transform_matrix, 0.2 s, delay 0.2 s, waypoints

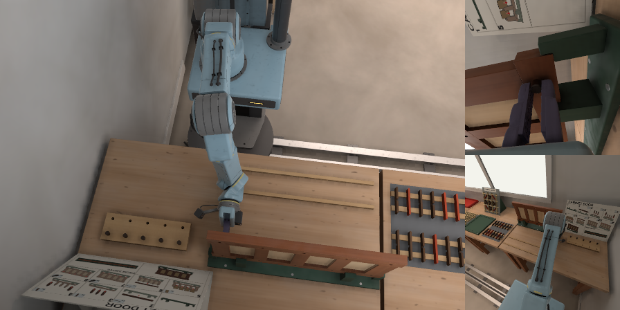R 682 96 77, 100 3 0, 0 0 -100, 11. Base. Camera 940 180 1287, -40 -8 -91, -14 99 -2
matrix: 0.026 0.000 1.000 0.682 -1.000 -0.001 0.026 0.096 0.001 -1.000 0.000 0.077; gripper: 0.011
base: 0.000 0.000 0.000

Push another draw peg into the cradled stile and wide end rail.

matrix: 0.025 0.000 1.000 0.687 -1.000 -0.002 0.025 0.095 0.002 -1.000 0.000 0.077; gripper: 0.000
base: 0.000 0.001 0.000
